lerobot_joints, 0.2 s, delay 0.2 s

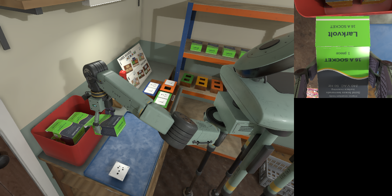R joints -44 123 84 74 62 110 -14, 748 37 248, -6 12 -99, -35 -93 -9, 84. Torso joints 620. Base. Camera 588 548 788, -3 -80 -60, -100 -1 6
{"j1.pos": -44.4, "j2.pos": 123.5, "j3.pos": 84.2, "j4.pos": 74.2, "j5.pos": 62.4, "j6.pos": 110.3, "j7.pos": -14.1, "grip.pos": 70, "t1.pos": 620.4, "forward.pos": 0.0, "left.pos": 0.0, "turn_left.pos": 0.0}

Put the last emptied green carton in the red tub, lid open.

{"j1.pos": -28.9, "j2.pos": 120.1, "j3.pos": 84.5, "j4.pos": 59.9, "j5.pos": 72.6, "j6.pos": 103.0, "j7.pos": -15.5, "grip.pos": 64, "t1.pos": 620.6, "forward.pos": 0.0, "left.pos": 0.1, "turn_left.pos": 0.0}
